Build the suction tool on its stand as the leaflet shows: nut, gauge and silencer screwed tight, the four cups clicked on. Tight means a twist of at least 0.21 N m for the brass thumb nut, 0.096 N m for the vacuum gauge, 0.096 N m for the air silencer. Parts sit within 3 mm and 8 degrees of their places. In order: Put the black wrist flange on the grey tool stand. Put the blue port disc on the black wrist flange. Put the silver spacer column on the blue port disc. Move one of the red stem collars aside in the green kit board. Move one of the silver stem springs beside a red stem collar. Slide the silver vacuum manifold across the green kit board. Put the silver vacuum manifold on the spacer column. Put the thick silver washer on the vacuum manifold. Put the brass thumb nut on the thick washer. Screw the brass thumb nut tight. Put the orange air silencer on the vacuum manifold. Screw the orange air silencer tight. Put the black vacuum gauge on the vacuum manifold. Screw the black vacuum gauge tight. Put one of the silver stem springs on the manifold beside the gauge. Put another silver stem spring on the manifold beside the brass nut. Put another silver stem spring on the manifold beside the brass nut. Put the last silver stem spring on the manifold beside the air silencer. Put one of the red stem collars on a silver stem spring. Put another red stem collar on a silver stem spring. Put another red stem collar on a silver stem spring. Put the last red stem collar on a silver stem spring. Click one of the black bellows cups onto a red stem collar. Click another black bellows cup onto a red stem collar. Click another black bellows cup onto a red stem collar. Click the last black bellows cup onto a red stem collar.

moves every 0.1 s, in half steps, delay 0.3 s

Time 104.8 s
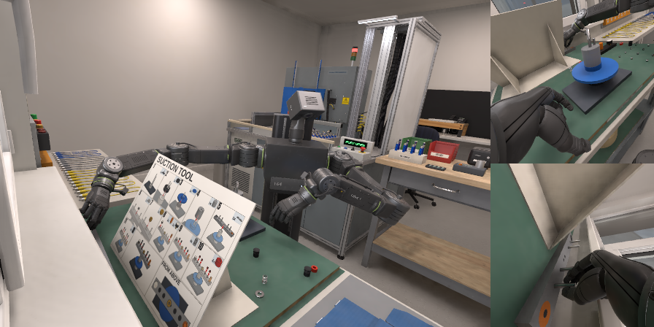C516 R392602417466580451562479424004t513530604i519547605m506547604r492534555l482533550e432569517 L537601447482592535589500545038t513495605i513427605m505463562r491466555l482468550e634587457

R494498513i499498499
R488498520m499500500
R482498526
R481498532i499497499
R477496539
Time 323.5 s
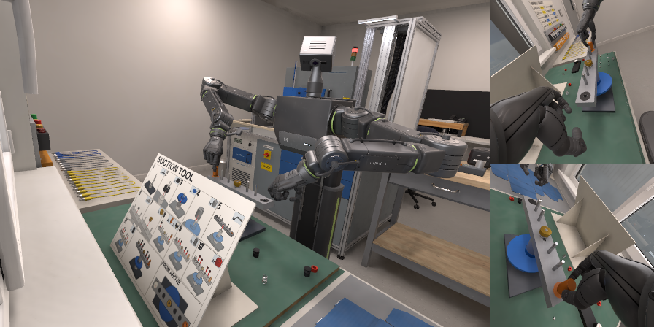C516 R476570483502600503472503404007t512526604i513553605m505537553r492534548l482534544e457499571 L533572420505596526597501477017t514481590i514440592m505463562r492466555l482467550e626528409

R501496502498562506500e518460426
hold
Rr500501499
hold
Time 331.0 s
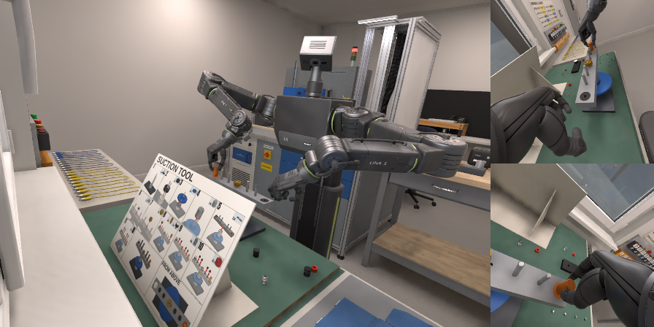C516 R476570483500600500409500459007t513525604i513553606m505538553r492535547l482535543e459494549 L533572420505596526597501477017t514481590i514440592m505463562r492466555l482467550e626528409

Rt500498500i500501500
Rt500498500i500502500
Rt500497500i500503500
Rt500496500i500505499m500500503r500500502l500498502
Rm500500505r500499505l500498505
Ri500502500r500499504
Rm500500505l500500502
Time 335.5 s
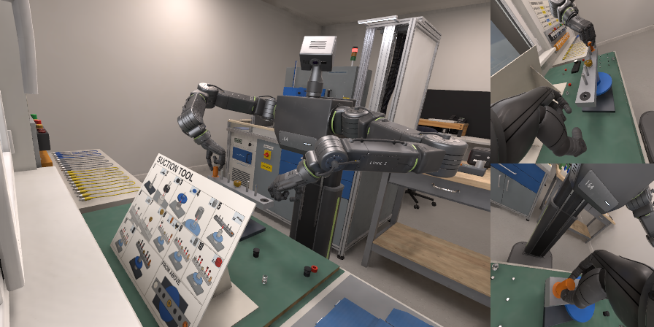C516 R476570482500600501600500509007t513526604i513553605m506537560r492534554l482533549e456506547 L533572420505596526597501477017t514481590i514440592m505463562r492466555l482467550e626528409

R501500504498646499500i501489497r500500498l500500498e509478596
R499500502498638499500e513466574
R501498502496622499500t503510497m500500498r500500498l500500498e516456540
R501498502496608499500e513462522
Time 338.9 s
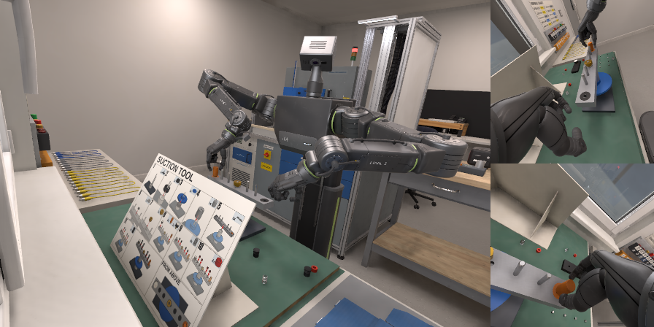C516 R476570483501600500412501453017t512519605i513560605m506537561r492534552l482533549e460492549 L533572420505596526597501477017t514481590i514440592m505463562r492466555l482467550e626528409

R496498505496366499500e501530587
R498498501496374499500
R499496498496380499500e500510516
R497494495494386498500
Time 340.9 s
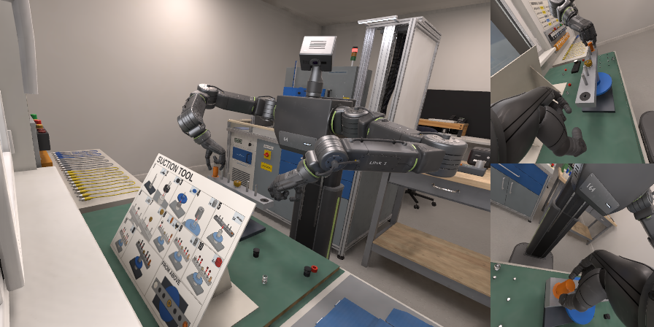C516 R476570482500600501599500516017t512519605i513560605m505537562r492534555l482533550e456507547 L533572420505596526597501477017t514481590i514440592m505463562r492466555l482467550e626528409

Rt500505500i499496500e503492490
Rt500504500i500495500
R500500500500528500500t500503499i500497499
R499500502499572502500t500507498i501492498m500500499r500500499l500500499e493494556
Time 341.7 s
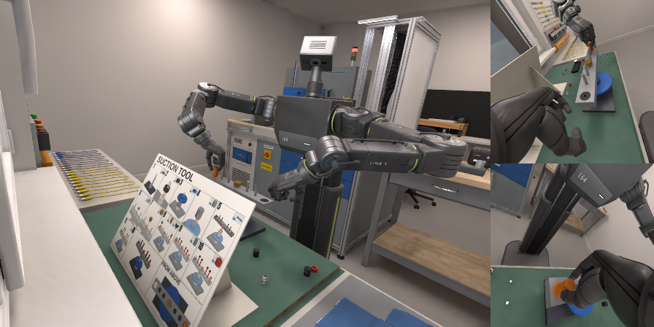C516 R476571482499600502600501495007t512525604i513553605m505537562r492534555l482533550e456506549 L533572420505596526597501477017t514481590i514440592m505463562r492466555l482467550e626528409

R499498502496634499500r500500498
R500498500496620499500m500500497r500500498l500500498e515454544
R501498502496608499500e513458527
R503500503496602499500m500500498r500500498l500500498e507480512
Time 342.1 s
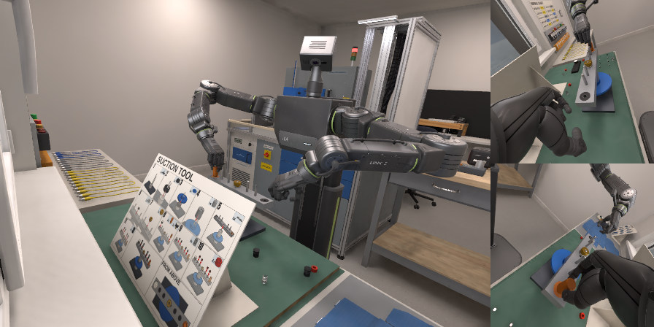C516 R476571482499600503566503425006t512526604i513553605m505537558r492534552l483533547e456502565 L533572420505596526597501477017t514481590i514440592m505463562r492466555l482467550e626528410

R503500503496604499500m500500498r500500498
R502498501496610499500
R502498501498622501500
R500498500498634501500t503510497m500501499r500501499l500501499e489516426
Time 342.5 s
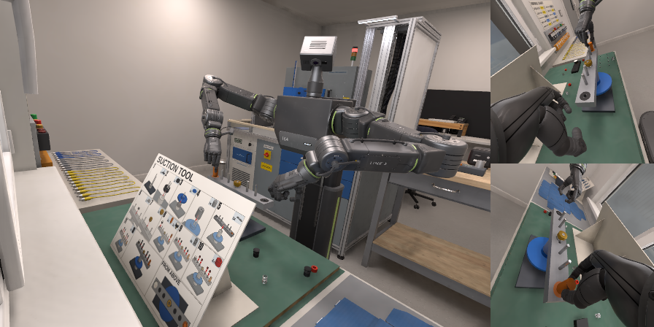C516 R476571483500600502510502401006t512526604i513553605m505537555r492534550l482533545e458496571 L533572420505596526597501477017t514481590i514440592m505463562r492466555l482467550e626528409

R500498500497640503500e497496391
R500498500497634503500e513464371
R502498501499594504500
R500498500499552504500e516470436
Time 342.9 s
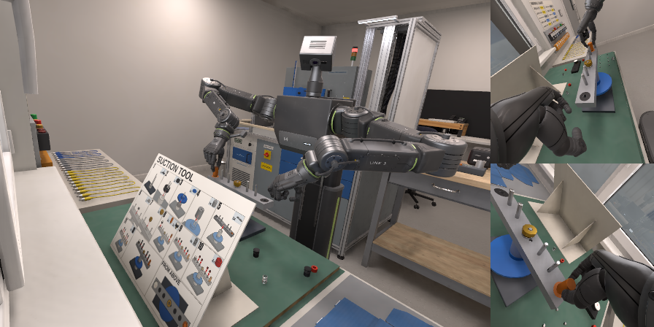C516 R476571483502600501445502417007t512526604i513553605m505538553r492534548l482533544e457500567 L533572420505596526597501477017t514481590i514440592m505463562r492466555l482467550e626528409

Rr499501499l500501499
hold
R501498502502502501500
hold
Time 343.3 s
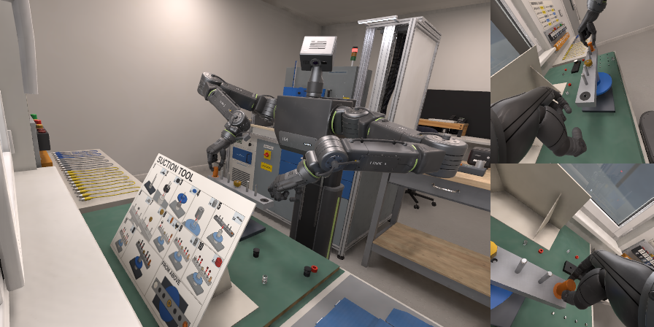C516 R476571483501600499411500454007t511525604i513552605m505538553r492534548l482534544e458495552 L533572420505596526597501477017t514481590i514440592m505463562r492466555l482467550e626528409

hold
Rt504511497r500501500
Rt502505499i501495499
Rt500499500i500501500r500499500
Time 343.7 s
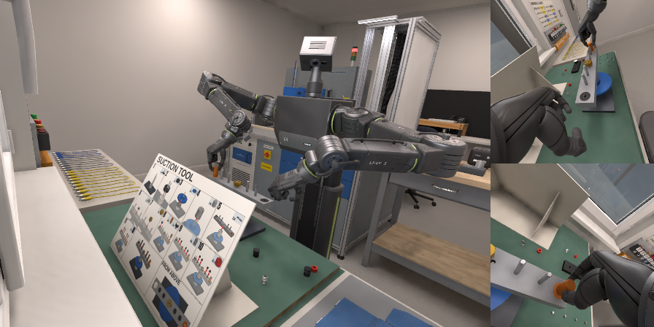C516 R476571483501600499411500455007t511525604i513552605m505538553r491535547l482535543e459494550 L533572420505596526597501477017t514481590i514440592m505463562r492466555l482467550e626528409

Rr500499500
Rt500498500i500501500
Rt500498500i500502500
Rt500497500i500503500
Rt501496500i500504500m500500503r500500503l500499503
Ri500504500m500499505r500499503
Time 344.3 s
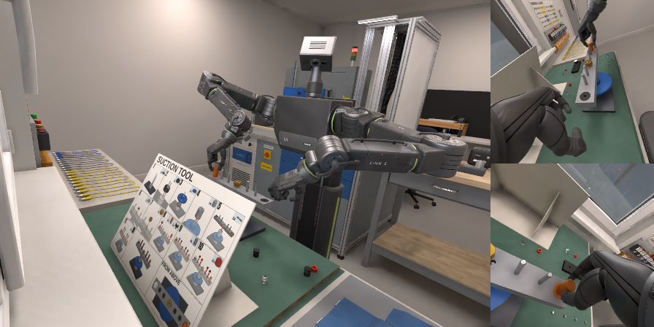C516 R476571483501600500411500455010t511523604i513554605m505538553r491535547l482535543e459494550 L533572420505596526597501477017t514481590i514440592m505463562r492466555l482467550e626528409

Rm500500505r500499506l500499505
hold
Rm500499504
Rr500500502l500500501
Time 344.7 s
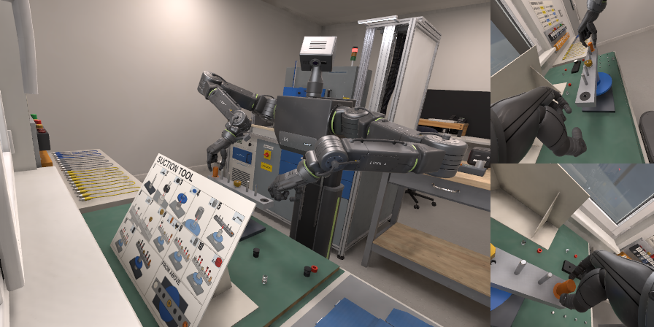C516 R476571483501600500411500455016t512520604i513558605m505538556r491534549l482534545e459494550 L533572420505596526597501477017t514481590i514440592m505463562r492466555l482467550e626528409

R499500502500474500500m500499503r500500502l501500501e498492522
R499500502500434500500m500500502
R501500504500398500500e487526600
R501498504500380500500l500500501e483552622
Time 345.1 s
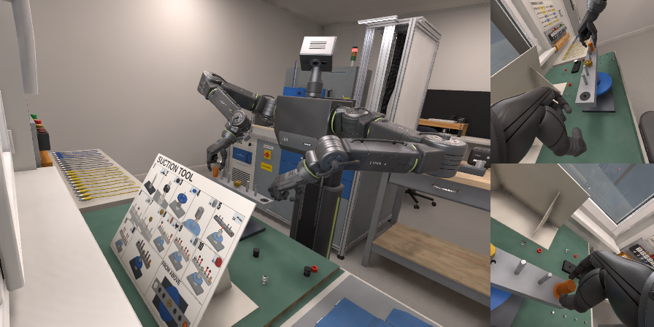C516 R476571483501600500411500455016t512519604i513560605m505536561r491534554l481533548e459494550 L533572420505596526597501477017t514481590i514440592m505463562r492466555l482467550e626528409

R498498506498372499500e491558616
R496498505498370499500e498542589
R499498504496374499500
R500496500496380499500
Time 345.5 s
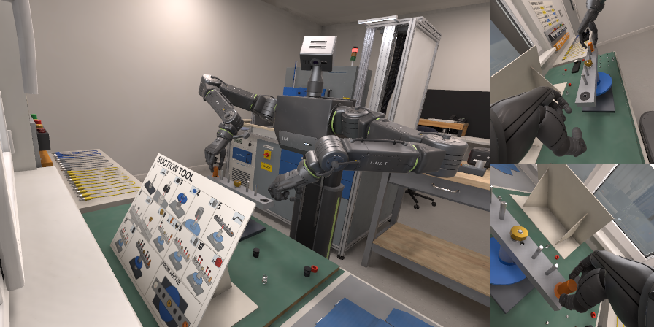C516 R476571483501600502447502415016t512519604i513560605m505536562r491534555l482533549e457496562 L533572420505596526597501477017t514481590i514440592m505463562r492466555l482467550e626528409

R499494498494386498500
R497494495494384498500
R499496498497378497500e487546465
R502498499497372495500
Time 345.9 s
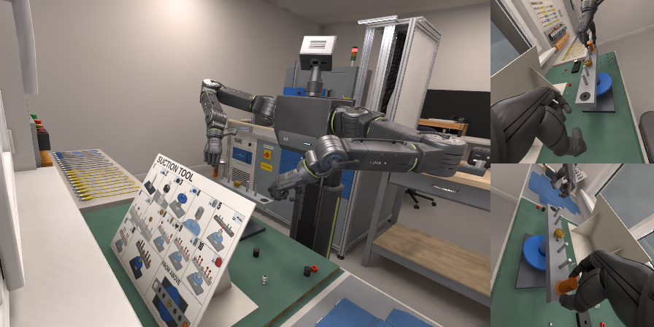C516 R476571483500600503514503401017t512519604i513560605m505536562r491534555l482533550e457501573 L533572420505596526597501477017t514481590i514440592m505463562r492466555l482467550e626528409

R504496499497368495500
R504496499499368496500e493534405
R504496499499382498500
R504498501501418498500
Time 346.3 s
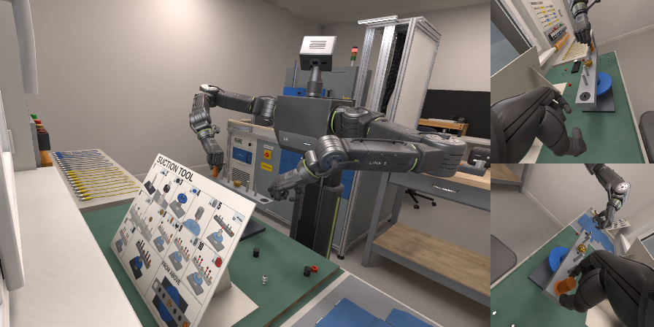C516 R476571482499600502573502432017t512519604i513560605m505536562r491534555l482533550e456507569 L532572420505596526597501477017t514481590i514440592m505463562r492466555l482467550e626528409

hold
R501498502500484500500
hold
hold
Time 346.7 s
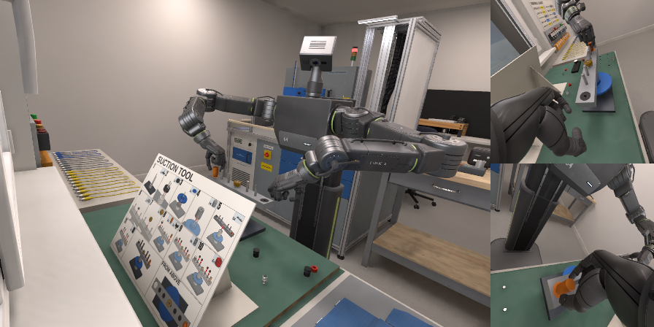C516 R476571482500600501599500483017t512519604i513560605m505536562r491534555l482533550e455511556 L533572420505596526597501477017t514481590i514440592m505463562r492466555l482467550e626528409

R499500504i500499500
Rt501504500i500495500
R501500504
R501500504500504500500t501504500i500495500
R501500504500524500500t500504500i500495500e500492516
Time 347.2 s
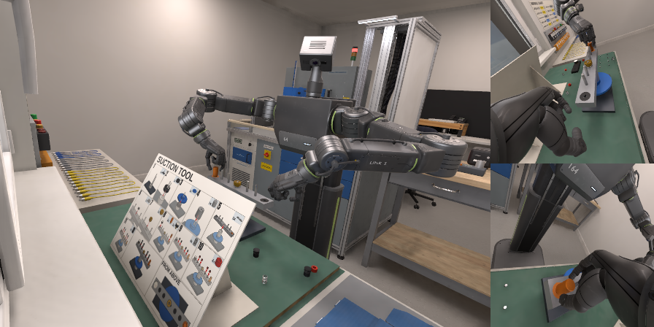C516 R476571482500600500599500490016t512519604i513560605m505536562r491534555l482533550e455512554 L533572420505596526597501477017t514481590i514440592m505463562r492466555l482467550e626528410

R501500502500546500500i500495500
R501498502500564500500t500503500i500499499
R499498502500570500500i500494498
R499498502500574500500t502511497i502486496m500500498r500500498l500500499
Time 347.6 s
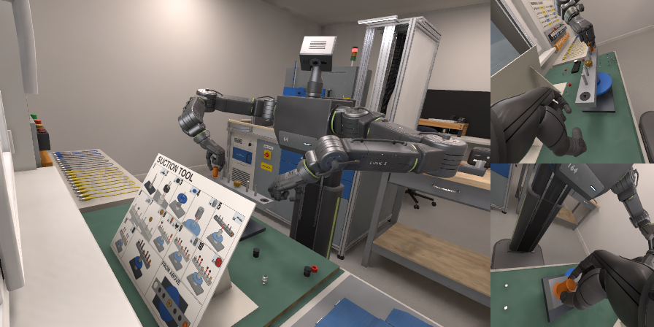C516 R476571482500600501599500487009t513524604i513555606m505536562r491534555l482533550e455512555 L533572420505596526597501477017t514481590i514440592m505463562r492466555l482467550e626528409

R499498502498574499500t503519493i504478492m500500497l500500498e505482551
R499498502498574499500t503522491i504475489r500500497l501500498
R501498502498570499500i501475489m500500497l501501498
R503498503498550499500t505521491r500500498l501501498
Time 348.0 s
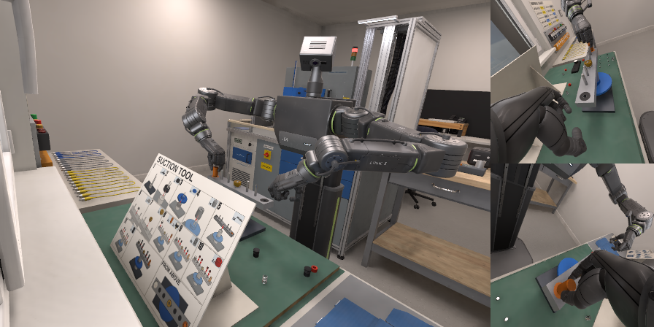C516 R476571482500600501590501456008t512525604i513554605m505537562r491534555l482533550e455510563 L533572420505596526597501477017t514481590i514440592m505463562r492466555l482467550e626528409

Rt507522491m500500497r500500498
R498498499t507522492i502477490r500500498l500500498
Rt506520493i503478491m500500497r500500498
Rt504519493i503480492r500500498l500500498
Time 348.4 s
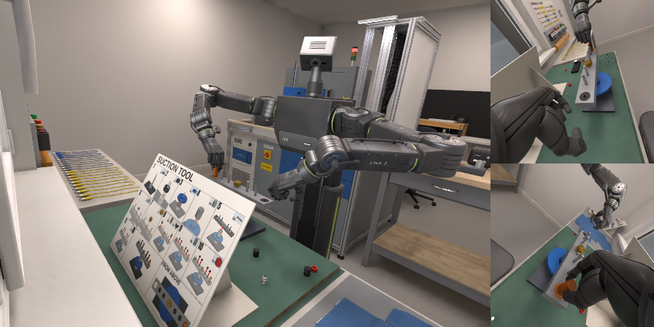C516 R477571483500600501562500422005t510526604i515551606m505537558r492534552l482534547e456507570 L533572420505596526597501477017t514481590i514440592m505463562r492466555l482467550e626528409

Rt501517494i503482493m500500498r500501498
R498498501501512502500t500514495i502484494m500501498r500501498l500500498
R501498502502534501500t500508498i498489496
R499498502502556501500t500507498i500491497r500501499l500501499e505478518
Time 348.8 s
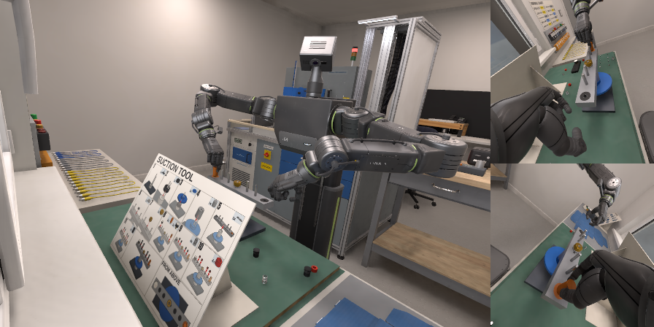C516 R476571482501600500559500419005t515526604i513552606m505537556r492534550l482534545e456506571 L533572420505596526597501477017t514481590i514440592m505463562r492466555l482467550e626528409

R499498504500568500500t500510497i502488496e505490518
R497498503498560499500t500513496i502485495r500501499
R499498502498538499500t500517494i503481492r500501499
Rt501521492i504476490
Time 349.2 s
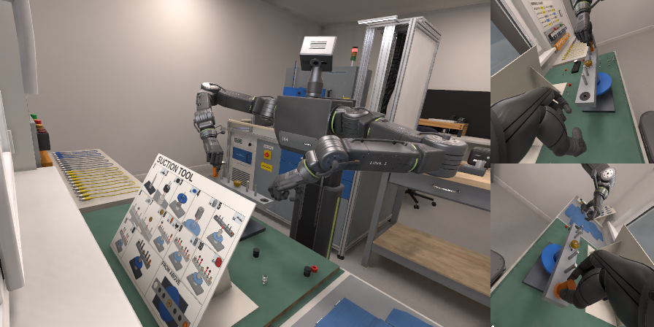C516 R476571482500600501546501411007t515525604i513552606m505538553r492535548l482534543e457504572 L533572420505596526597501477017t514481590i514440592m505463562r492466555l482467550e626528409

R499498502499506502500t500521492
hold
hold
R497498503500500500500t499520492i504478490
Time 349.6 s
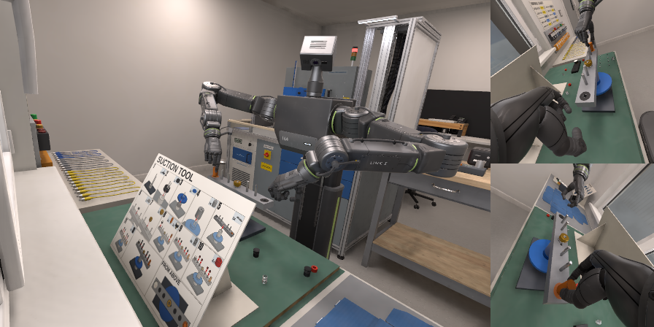C516 R476571482501600501522500402006t515526604i513552605m505538553r492536547l482535543e457503574 L533572420505596526597501477017t514481590i514440592m505463562r492466555l482467550e626528409

Rt499519493i504479491
Rt499518494i504480492
Rt499517494i503481492m500500499
R499498504500504500500t498516494
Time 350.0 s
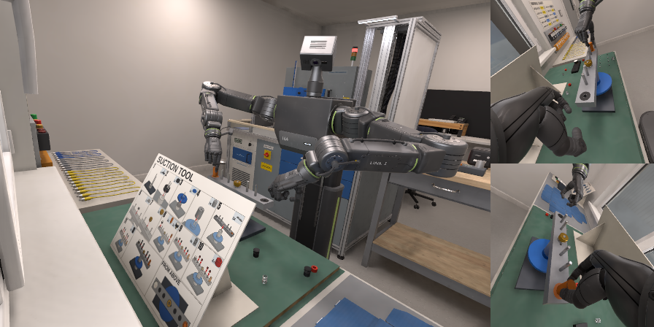C516 R476571482500600500521500402006t515526604i513552606m505538553r492536547l482535543e457503574 L533572420505596526597501477017t514481590i514440592m505463562r492466555l482467550e626528409

R501498502500522500500t502510497i493489495
R501498502502546501500t505511497i495487495
R499498502502562501500t507513496i497484494
R498498501500568500500t505517494i501480492
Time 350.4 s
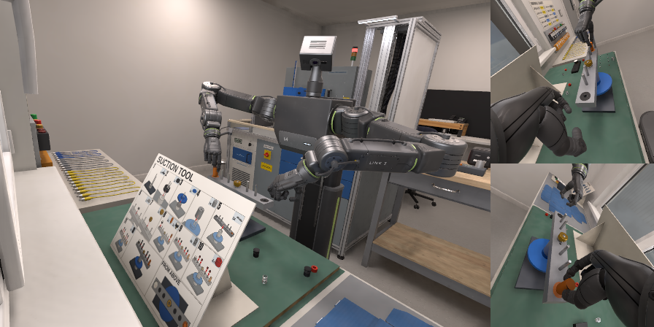C516 R476571482501600500520500402005t511527604i521550606m505538553r492536547l482535543e457503575 L532572420505596526597501477017t514481590i514440592m505463562r492466555l482467550e626528409

R497498503498550501500
R499498504498530501500t500517494
Rt500518494
hold
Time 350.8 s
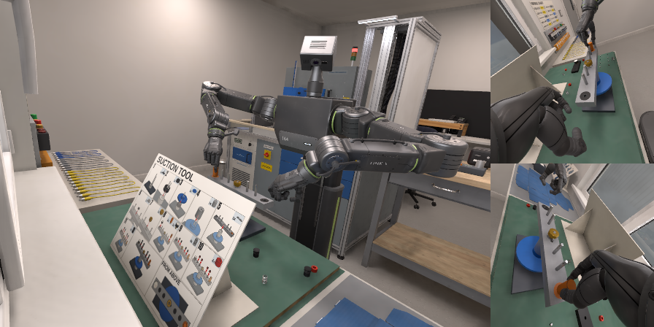C516 R476571482501600501492501400006t515526604i513552606m505538552r492536547l482535543e457503574 L533572420505596526597501477017t514481590i514440592m505463562r492466555l482467550e626528409

hold
hold
R499498504500522500500t500516494i503481492
R497498503500546500500
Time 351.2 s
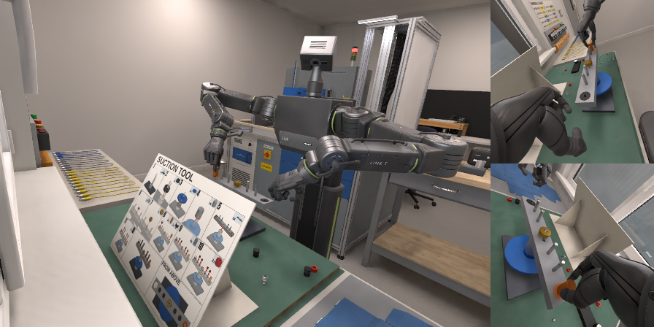C516 R476571482501600500479500402006t515526604i513552606m505538552r492536547l482535543e457504574 L533572420505596526597501477017t514481590i514440592m505463562r492466555l482467550e626528409

R497498503500564500500t500515495i503482493
R497498503499568502500
R497498503499552502500t501518493i503480492
hold
R496498505
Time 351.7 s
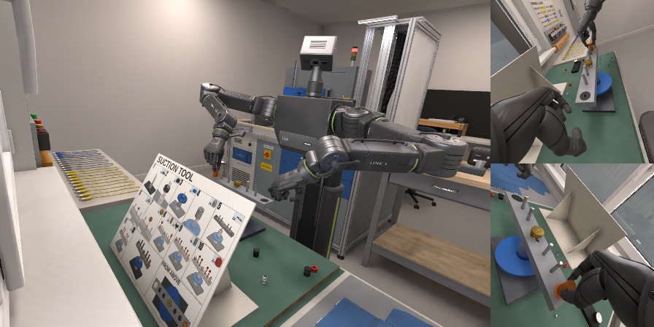C516 R476571482501600500461501408006t513526604i513552605m505538552r492536547l482535543e456505571 L533572420505596526597501477017t514481590i514440592m505463562r492466555l482467550e626528409

Rt505520493
hold
hold
R498498506502524501500e501492475
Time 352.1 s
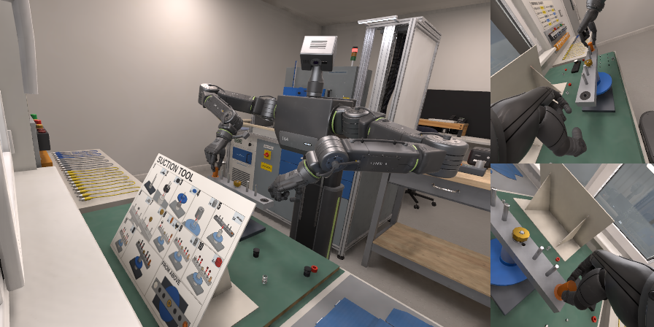C516 R476571482501600499442500419007t511525604i513551605m505537552r492536547l482535543e456506567 L533572420505596526597501477017t514481590i514440592m505463562r492466555l482467550e626528409

R498498506502546501500e500480454
R498498506502566501500e505464429
R498498506500568500500e514450421
R498498508499552502500t507519493i502481492
R498498508
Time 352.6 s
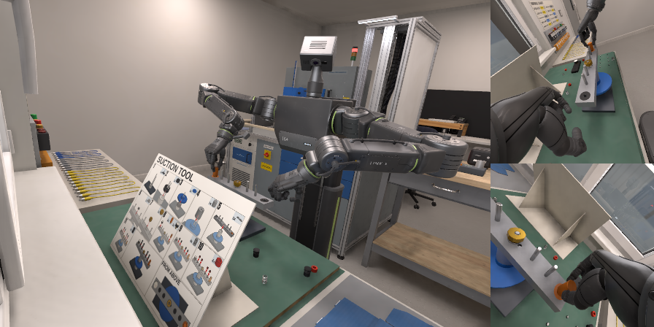C516 R476571482501600500434500425006t511525604i514551605m505537552r492536547l482535543e456505564 L533572420505596526597501477017t514481590i514440592m505463562r492466555l482467550e626528409

Rt510518494i502483493
R498498508502504501500
hold
hold
